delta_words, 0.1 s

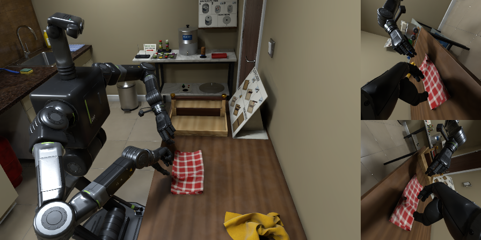R -84 721 763, 54 84 5, 4 -8 100, 36, tips 15 21 124, 23 73 125, 6 73 125, -10 41 66, -22 39 59. L -73 721 963, 52 84 -13, 9 10 99, 36, tips 15 -22 124, 23 -74 125, 6 -72 125, -10 -40 66, -21 -39 59. Base. Camera 833, -2 54 84, 100 4 0

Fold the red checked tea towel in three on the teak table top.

R right 6 down 9 tipaway 2 ccw 1 tipleft 7 close 4t500503500i500498500m500498500r500500500l500501500 L right 5 down 9 near 2 tipnear 1 cw 1 tipleft 6 close 3t500501500i500499500m500501500r500500501l500501500
